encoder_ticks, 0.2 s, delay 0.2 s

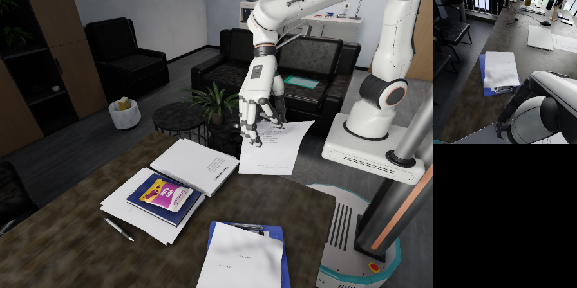R joints -42 8 99 -128 -82 164, 324 405 1048, -40 -23 -89, 14 94 -31, 40, tips 20 56 176, 24 73 178, 6 162 176, -19 160 170, -40 153 142. Torso joints 470. Camera 173 1021 1416, 42 -68 -60, -86 -51 -1
1569,2144,3179,586,1118,3919,40,20,56,176,24,73,178,6,162,176,-19,160,170,-40,153,142,470

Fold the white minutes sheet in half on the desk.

1569,2142,3181,586,1121,3916,25,25,91,160,31,37,160,6,161,176,-18,160,170,-40,153,142,470
